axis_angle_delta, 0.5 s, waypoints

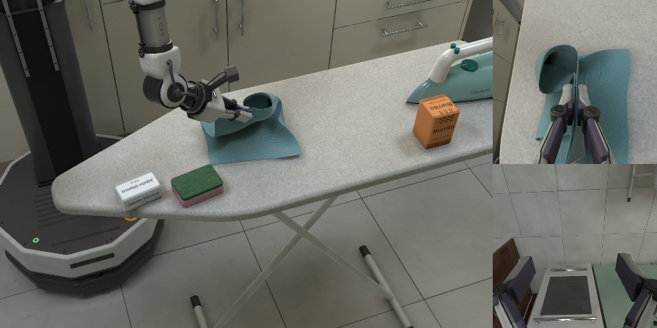R 679 -248 1124, 0 0 -100, 0 100 0, 96. L 563 409 957, -10 77 -63, 96 -7 -25, 3. Camera 1565 68 1917, -65 22 -73, 33 94 0

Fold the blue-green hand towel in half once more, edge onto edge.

right position: 0.0 0.0 0.0
left position: 3.9 1.9 -0.5; rotation: 0.59 0.70 -0.39 18.6; gripper: 0.0
